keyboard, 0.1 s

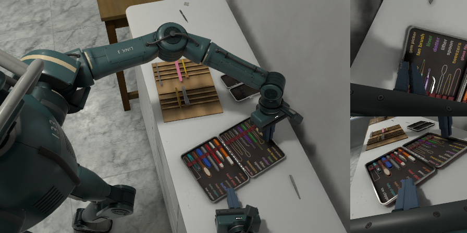R 167 929 322, -4 39 92, 100 -1 5, 0. L 300 927 508, 14 97 -21, -85 1 -53, 5. Base. Camera 1747, 1 85 53, 100 -1 0

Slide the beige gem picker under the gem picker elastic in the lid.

L> d3 f1 s5 x5
